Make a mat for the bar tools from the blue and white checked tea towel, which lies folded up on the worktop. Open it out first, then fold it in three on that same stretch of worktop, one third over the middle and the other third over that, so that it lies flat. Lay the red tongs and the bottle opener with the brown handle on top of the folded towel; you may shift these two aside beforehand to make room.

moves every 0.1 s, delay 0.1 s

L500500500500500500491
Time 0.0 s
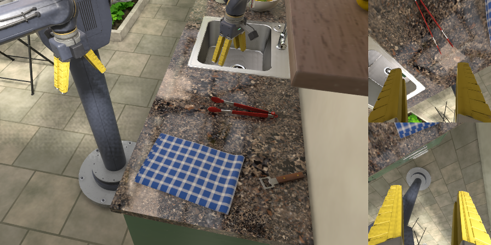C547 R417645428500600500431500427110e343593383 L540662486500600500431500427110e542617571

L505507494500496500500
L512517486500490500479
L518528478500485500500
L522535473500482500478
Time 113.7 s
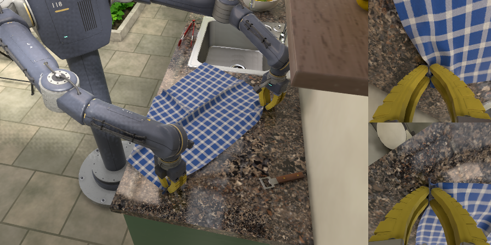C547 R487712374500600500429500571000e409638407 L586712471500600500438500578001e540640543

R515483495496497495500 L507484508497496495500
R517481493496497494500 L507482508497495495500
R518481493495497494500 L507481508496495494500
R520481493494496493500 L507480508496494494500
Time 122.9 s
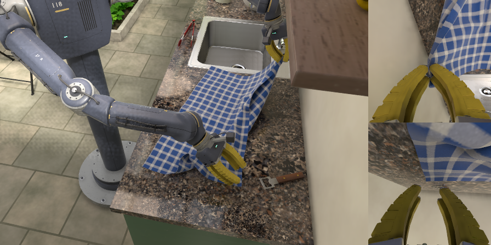C547 R541701378571562467542500591041e416655420 L595666489540589480420545539001e541623581

hold
hold
R500507500
R500515499
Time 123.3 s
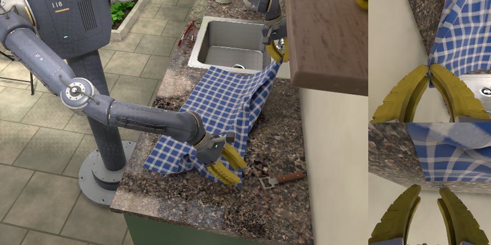C547 R541701378571562467542500591041e416655420 L595666489540589480420545539001e541623581

R499517499
R499513500
R500510500
R501506500
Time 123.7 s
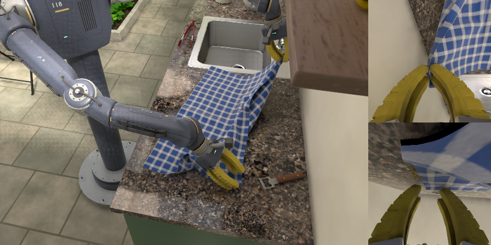C547 R540707377571562468542500591041e416658422 L595666489540589480420545539001e541623581

R500503500
hold
R500502500500500500500
hold
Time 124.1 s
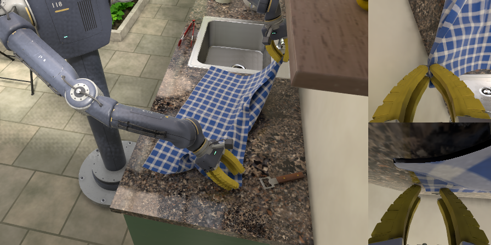C547 R541708378572562468541500591041e417658423 L595666489540589480420545539001e541623581

hold
R500503500
R499503500500500500460
hold
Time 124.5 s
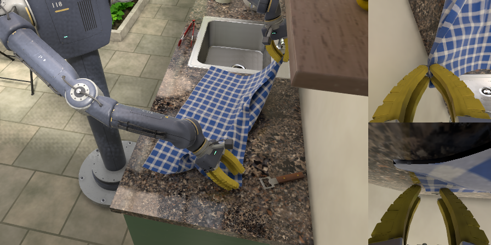C547 R541708377572562468541499591041e417658423 L595666489540589480420545539001e541623581

hold
hold
hold
R500503500
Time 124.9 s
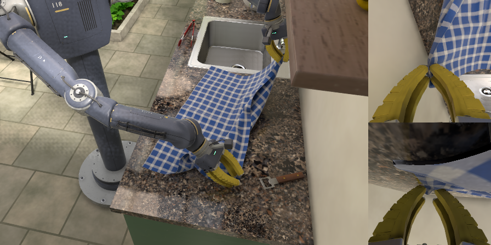C547 R540708378572562468541499591011e417659423 L595666489540589480420545539001e541623581

hold
hold
hold
hold
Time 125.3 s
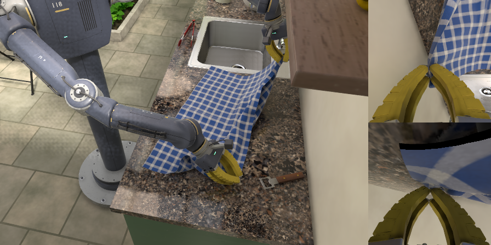C547 R540708378572562468541499591000e417658423 L595666489540589480420545539001e541623581

hold
hold
hold
hold
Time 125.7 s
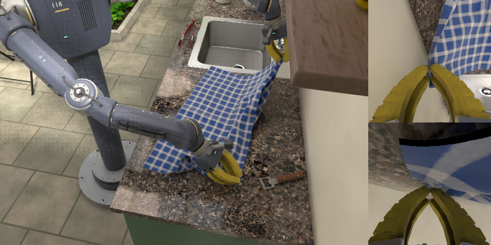C547 R540708378572562468541499591000e417658423 L595666489540589480420545539001e541623581

hold
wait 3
R500496499
R499490497
R499484496
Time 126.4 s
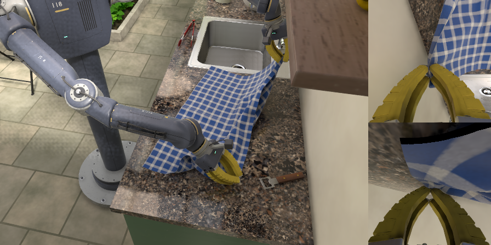C547 R540708377572562468541499591000e417658423 L595666489540589480420545539001e541623581

R499481496
R500479496
R499480495
R499482497
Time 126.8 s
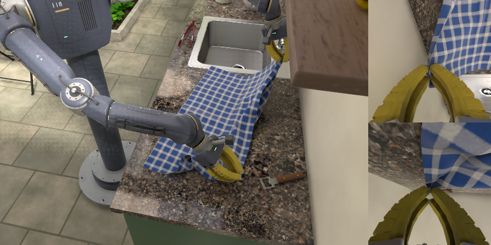C547 R540700376572562468542500591000e415655419 L595666489540589480420545539001e541623581

R499486498
R500492498
hold
hold
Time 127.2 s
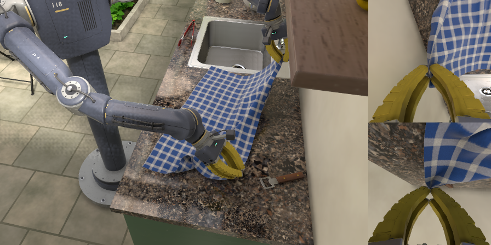C547 R540694375572562468541499591000e414652417 L595666489540589480420545539001e541623581

hold
hold
hold
hold
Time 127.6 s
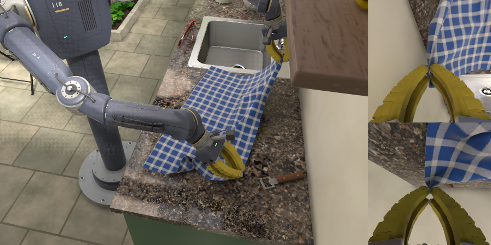C547 R540694374572562468541499591000e414652417 L595666489540589480420545539001e541623581

hold
hold
R500500500
hold
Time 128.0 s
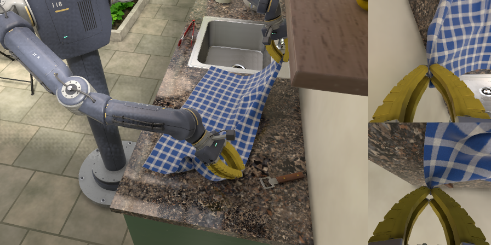C547 R540694374572562468541499591000e415652417 L595666489540589480420545539001e541623581

R500494499498498502500 L500500501
R499487496494496504500 L501500502
R498479493490493506500 L502500503500500501500
R497476491488492507500 L502500504
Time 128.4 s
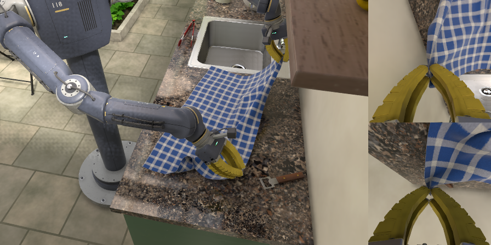C547 R540691374571563467539504592000e415649416 L595666489540589480420545539001e541623581

R497473490488491508500 L502500504500500501500
R497472491488490509500 L502500505501500501500
R497472490488490509500 L502500505501499501500
R496473490488491509500 L502500505501499501500
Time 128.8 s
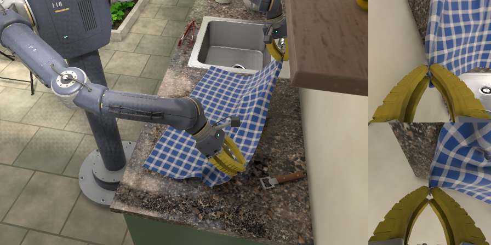C547 R538680370568564465524525594000e415640414 L596666491539590481419543539001e541622582

R497472491488491509500 L502500504
R497472491488490509500 L502500504500500502500
R497475492489491509500 L502500504
R497478492490493508500 L502500504501500501500
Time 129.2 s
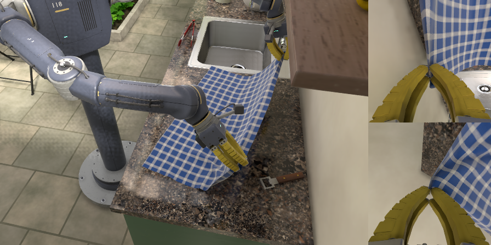C547 R537668366565566463506544590000e416630413 L597666493537591481418542539001e541622582

R498485493493495505500 L502500503
hold
R498499496499500501500
hold
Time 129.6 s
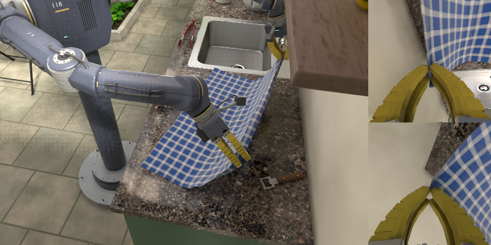C547 R537662364563567461496553585000e418625415 L597666493536591482417540539001e541622582

hold
hold
hold
hold
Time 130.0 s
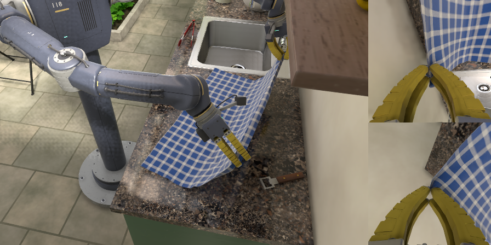C547 R537661364563568461496553585000e418625415 L597666493536591482417540539001e541622582

hold
hold
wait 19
R498512498493493504500 L504509502502500504500
R498523500486485509500 L506519502504501508500
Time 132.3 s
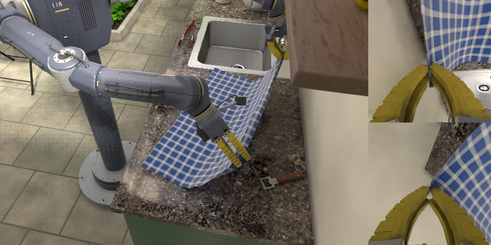C547 R537662364563567461495554584000e418625415 L597667493536592482417540539001e541622582

R498531502481479513500 L507527501506501510500
R497532504479476515500 L505529503507502512500
R492531505480475518500 L500526506507502511500
R487527505482474521500 L494523509506501510500
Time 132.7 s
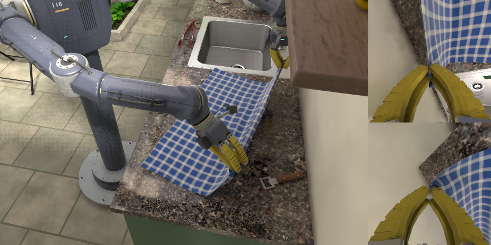C547 R536674368562569463459569560000e417629415 L598677493519597489413522544001e542624574

R480521507486474523500 L487518513505500508500
R476518508489474524500 L482515516504500506500
R474518509491473525500 L478516518504500505500
R473519509492473524500 L477518519504500505500
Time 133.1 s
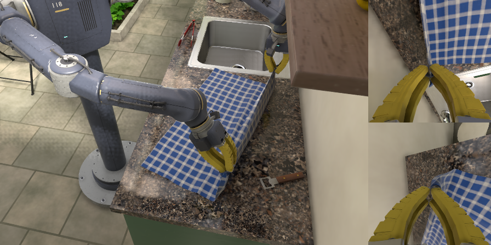C547 R530683373551581471422558523000e417629414 L591685496508599494412510546001e542626573

R473522507493472522500 L478520519504499505500
R474524506494473520500 L480522518503499504500
R478525510496473518500 L480524513502500504500
R480526508496474515500 L483525513502500503500
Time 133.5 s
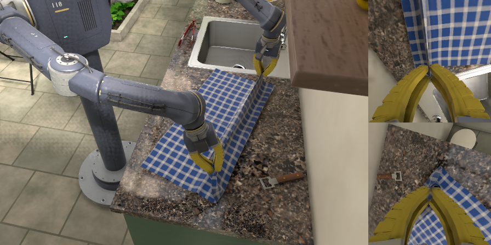C547 R520692378535591480407532483000e416628413 L581694502502600498411503546001e541628579

R483527506496476512500 L486526511
R485527503496478510500 L489525510501500501500
R488524502497480508500 L492523510
R490520500497484507500 L494519508
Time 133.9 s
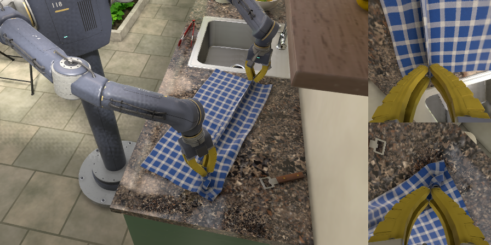C547 R514703383526595486415516451000e417632414 L575704505499600499411500546000e540632583

R492512497498490504500 L498512506
hold
hold
hold
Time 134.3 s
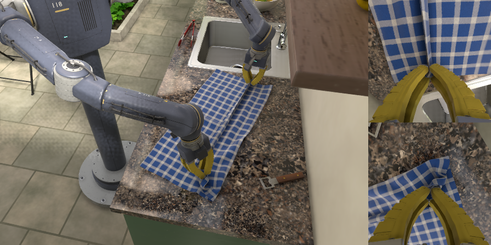C547 R512707383524596487420512441000e417634415 L573708506499600499411500546000e540633584

hold
hold
hold
hold
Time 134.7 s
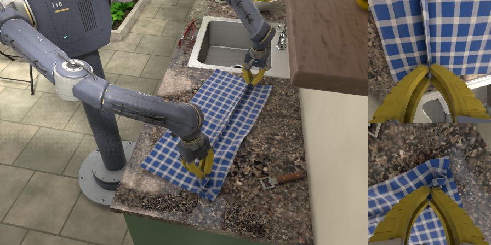C547 R512707383524596487420512441000e417634415 L573708506499600499411500546000e540633584

hold
hold
hold
hold
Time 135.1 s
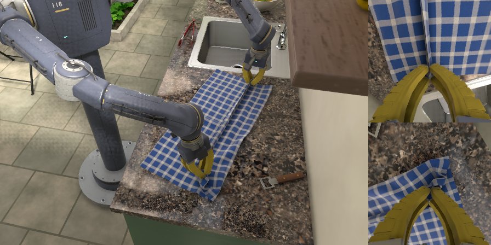C547 R512707383524596487420512441000e417634415 L573708506499600499411500546000e540633584

hold
hold
R503495494498501498500 L506495500e501495498
R508489492497502496500 L511489497
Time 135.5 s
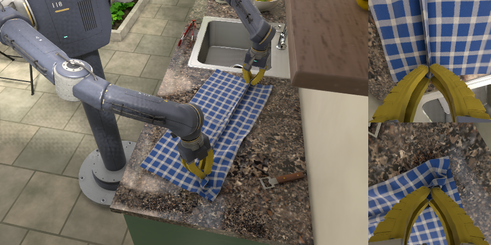C547 R513707383524596487420512441000e417634415 L573708506499600499411500546000e540633584

R512485491496503494500 L515484494
R515483491496503493500 L516483494
R517482490496504491500 L518482492
R519482489496505490500 L519484491
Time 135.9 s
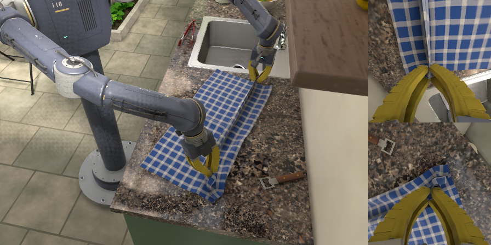C547 R519700381532593482419517444000e418632415 L579701503499600499411500546000e541631580

R520485488495505489500 L521486490
R520489488496505488500 L520490491
R512499491498504492500 L513498495
R502508496499503497500 L504507499
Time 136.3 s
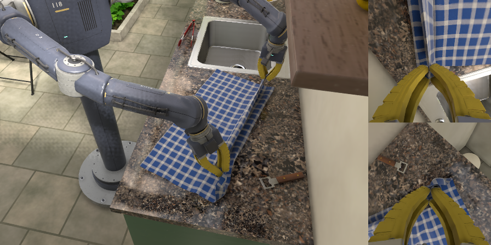C547 R526694377543587475418526448000e419631416 L586696499499600500411499546000e542630573

R495514501501501501500 L497513504
R489516504502500504500 L491515506
R487518505502499506500 L489516507
R487518505503499505500 L490516507
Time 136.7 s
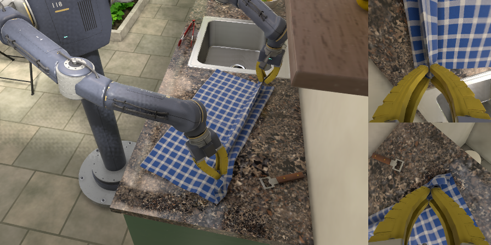C547 R524699378541588476417525450000e418634416 L585701500500600500411500546000e542631573

R489517505503500504500 L492515506
R490514503502500504500 L493512505
R494508502 L496508504
hold
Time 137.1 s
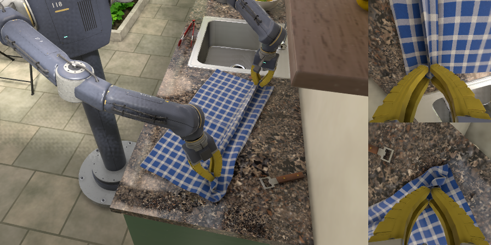C547 R520706380536591479416522450000e417636416 L581707502500600500411500546000e541633576

L500500501
hold
hold
hold
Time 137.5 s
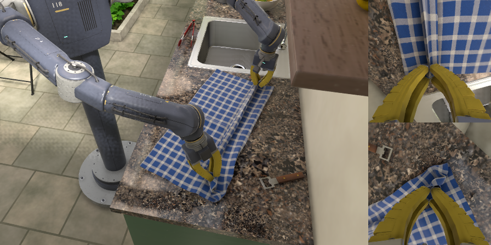C547 R520706380536591479416522450000e417636415 L581707502499600499411500546000e541634577

hold
hold
hold
hold
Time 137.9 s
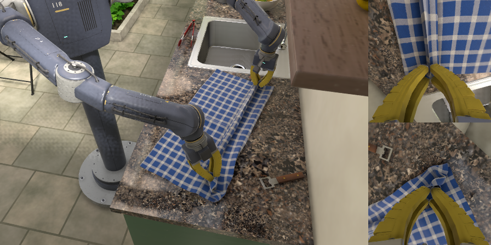C547 R520706380536591479416522450000e417636416 L581707502499600500411500546000e541634577

hold
hold
hold
hold
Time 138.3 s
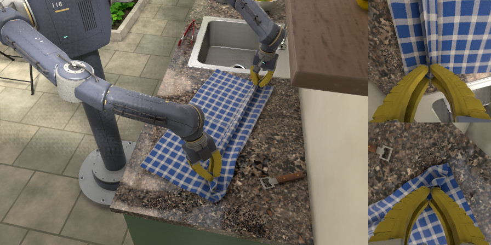C547 R520706380536591479416522450000e417636416 L581707502499600500411500546000e541634577

R498497499500501501500 L499495502
R496493500501501502500 L497489503
R494490500502500503500 L496486504
R494491500502500503540 L495488504500500500540
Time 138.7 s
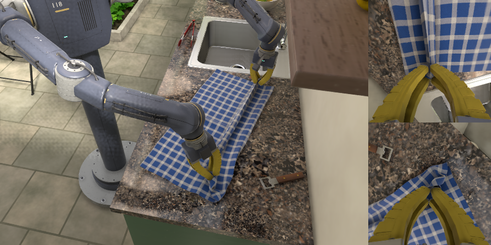C547 R519704380534592480415521451000e417635415 L580704502500600499411500546000e541633578

R493496501502500504540 L493493505500500500540
R492501503502500504540 L492498506500500500540
R494502502501500503540 L495501505500500500540
R497501499500500501540 L498501502500500501540
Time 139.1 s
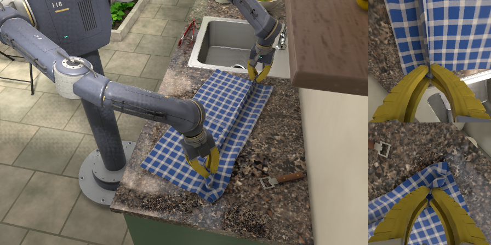C547 R517702381529594483414518452009e418632415 L577702504500600499411500546006e541631581

R500501500500500500539 L499500500500500501540
R500500500 L500499499500500500528
R500495501 L500494500
R500490500 L500490500
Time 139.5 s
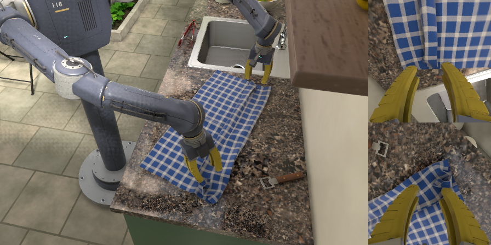C547 R516702381529594483414518452055e417632415 L577701504500600499411500546056e541631582

R500492500 L500492500
R500497500
hold
hold
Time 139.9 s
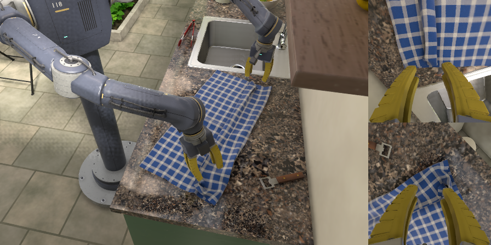C547 R516699381529594483414518452056e417630414 L577699504500600499411500546056e541630582

hold
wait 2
R497499500503509500500e499503500 L495505495500500500504
R495498499507518499497 L489510489500500500510
R493498498509525498500 L485514485
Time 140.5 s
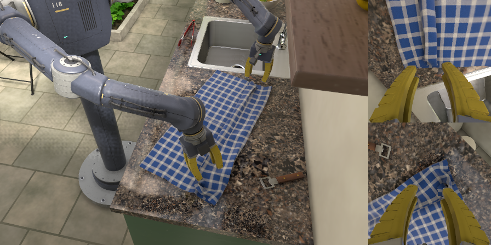C547 R516699381528594483412519456056e417631414 L576700503500600499411500546056e541631582

R492498498509528499500 L485515485
R493498499508525499497 L491515490
R495498500507520499500 L497513497e501501496
R495498499506518500500 L498512501
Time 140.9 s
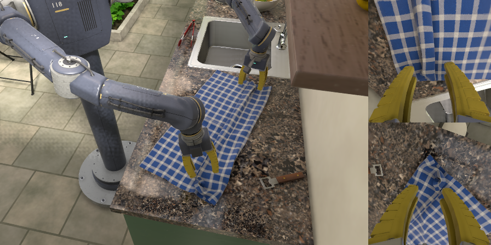C547 R513698380524596485403524495053e416630414 L571706498500600499411500546066e541633578

R496498499505517500500 L496510502500500500500
R497499500504514500500 L491507505
R497499500503510500497 L485502508
R498499500502507500500 L482499510
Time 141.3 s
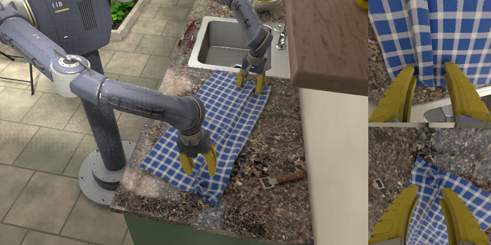C547 R511697380521597487405524521053e417630414 L569710499500600500411500546066e541634579

R498499500502507500500 L482499510
R498499500502508500500 L482500509
R498499499502508500500 L482500510
R498499500502507500500 L482500510
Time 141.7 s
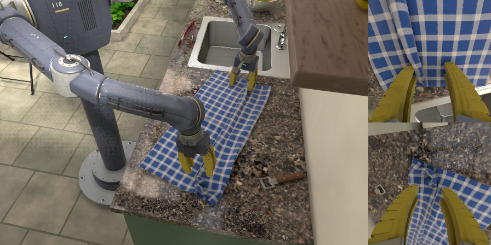C547 R510697380520597488408523532051e417630414 L561710503500600499411500546066e540633585

R498500500502507500500 L482500510
R498499499501507500500 L484500508
R498499500501505500500 L487501507
R499500500501503500500 L493501504
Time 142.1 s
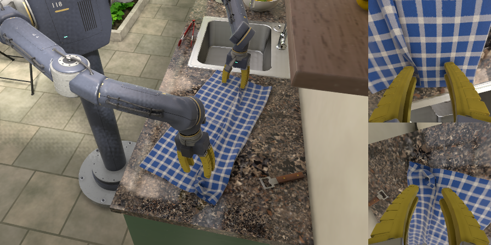C547 R509697380519598488412522543051e417629414 L553710507500600499411500546066e538632590

hold
L500500500
hold
R499499500
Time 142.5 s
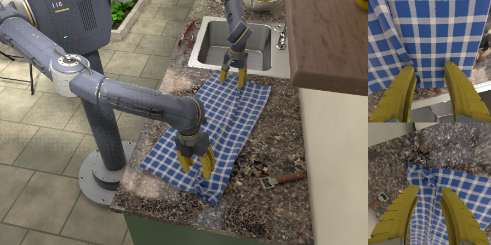C547 R509697380518598489414522545051e417629414 L551710508500600499411500546066e538632591

R494499499 L498500500
R487498497500500501497 L496500501
R481497495501500501500 L494500502
R479496496502500502500 L494500502
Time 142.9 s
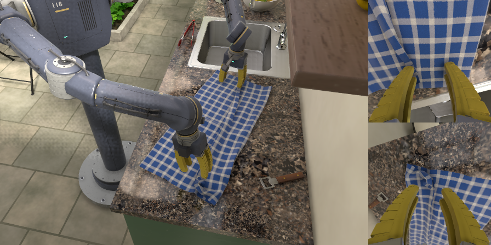C547 R506696379518598488413521545051e414628411 L551710508500600499411500546066e538632591

R477497495 L493498501
R475497495501500502496 L494496499
R471496494502500502500 L495494497
R468495494502500503500 L496491494
